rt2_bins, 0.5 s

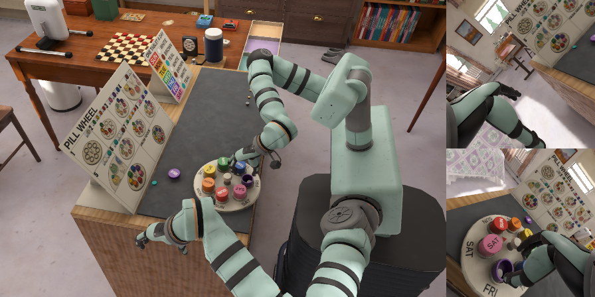R 406 27 74, -5 -2 -100, 100 0 -5, 45, tips 13 10 105, 18 68 105, 3 68 105. L 540 360 150, 0 -1 -100, -100 0 0, 81, tips 13 11 103, 18 -87 105, 3 -89 105. Camera 325 713 881, 15 -68 -72, -98 -22 1

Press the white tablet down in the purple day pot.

0 149 127 134 132 116 128 111 128 128 128 128 128 128 128 128 128 128 128 128 128 128 128 0 128 128 128 128 128 128 128 128 128
